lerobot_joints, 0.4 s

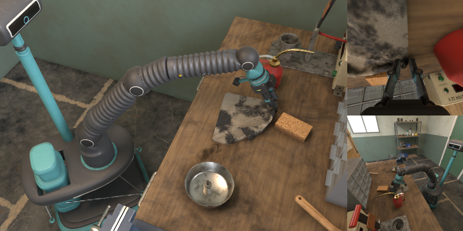R joints 26 33 46 0 71 18, 732 -323 845, 45 -22 -87, 65 74 15, 22. Torso joints 148. Camera 135 -962 1804, 19 59 -78, 93 -37 -5
{"j1.pos": 25.7, "j2.pos": 32.9, "j3.pos": 46.4, "j4.pos": 0.0, "j5.pos": 70.7, "j6.pos": 18.0, "grip.pos": 23, "t1.pos": 148.2}

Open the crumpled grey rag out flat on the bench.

{"j1.pos": 27.1, "j2.pos": 28.5, "j3.pos": 48.5, "j4.pos": 0.3, "j5.pos": 70.8, "j6.pos": 13.9, "grip.pos": 29, "t1.pos": 148.2}
